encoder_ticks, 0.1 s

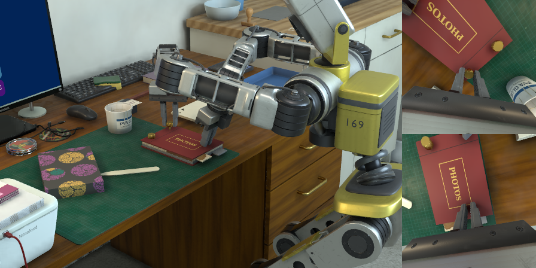R joints 94 -1 -94 104 -106 93 -66, 362 75 41, 34 -5 -94, -15 -99 0, 9. L joints 101 10 -106 70 105 -82 169, 515 30 51, 0 0 -100, 92 38 0, 21. Torso joints 230. Base. Camera -524 1561 843, 47 -78 -41, -86 -52 -1
3117,2034,975,3235,844,3107,1300,9,3201,2167,847,2839,3245,1119,3970,21,230,0,0,2048

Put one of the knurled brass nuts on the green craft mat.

3114,2034,972,3234,844,3105,1299,10,3206,2167,852,2837,3248,1111,3966,0,229,0,0,2048
